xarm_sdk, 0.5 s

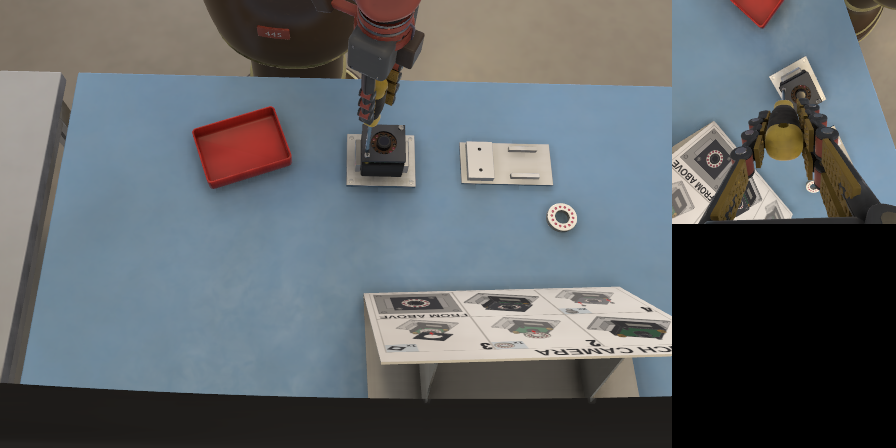R 449 202 242, 0 0 -100, -94 34 0, 30. Base. Camera 934 202 1029, -35 -3 -94, -13 99 1
arm.set_servo_cartesian([449.0, 202.2, 242.2, 180.0, 0.0, -109.8])
arm.set_gripper_position(195)
base.move(0.0, 0.0, 0.0)

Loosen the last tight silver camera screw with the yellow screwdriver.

arm.set_servo_cartesian([449.9, 202.8, 242.7, 180.2, -0.1, -180.6])
arm.set_gripper_position(0)
base.move(0.2, -0.1, 0.0)
